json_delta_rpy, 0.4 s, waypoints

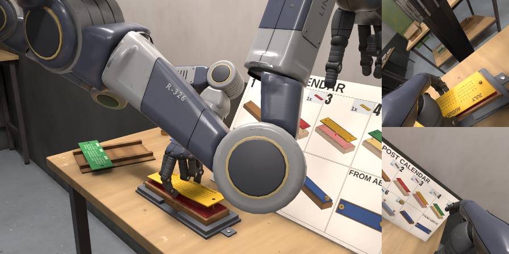R 411 -427 323, 0 0 -100, 100 0 0, 96, tips 15 -12 123, 24 105 124, 6 106 125, -10 40 66, -22 39 60. L 322 -133 54, 0 -4 -100, 100 4 0, 53, tips 15 -11 125, 23 -79 125, 6 -80 125, -10 -41 62, -22 -40 56. Base. Camera -132 -714 441, 60 73 -33, 77 -63 -1

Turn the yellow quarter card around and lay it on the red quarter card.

{"right": {"position": {"x": 0.0, "y": -0.1, "z": -0.1}, "thumb": {"thumb_x": -0.1, "thumb_y": 0.4, "thumb_z": 0.1}, "index": {"index_x": 0.1, "index_y": 0.1, "index_z": 0.0}, "middle": {"middle_x": -0.4, "middle_y": 0.0, "middle_z": 0.0}, "ring": {"ring_x": 0.0, "ring_y": 0.0, "ring_z": 0.3}, "little": {"little_x": 0.5, "little_y": 0.2, "little_z": -0.1}}, "left": {"position": {"x": -2.3, "y": 0.0, "z": -0.5}, "rotation": {"roll": 0.5, "pitch": -0.2, "yaw": -1.0}, "grip": 0.40, "thumb": {"thumb_x": 0.1, "thumb_y": -3.8, "thumb_z": -0.1}, "index": {"index_x": -0.3, "index_y": 0.9, "index_z": -0.1}, "middle": {"middle_x": -0.1, "middle_y": 1.2, "middle_z": 0.1}, "ring": {"ring_x": -0.1, "ring_y": -0.1, "ring_z": -0.1}, "little": {"little_x": 0.4, "little_y": 0.1, "little_z": 0.7}}, "base": {"forward": -0.1, "left": 0.1, "turn_left": 0.0}}
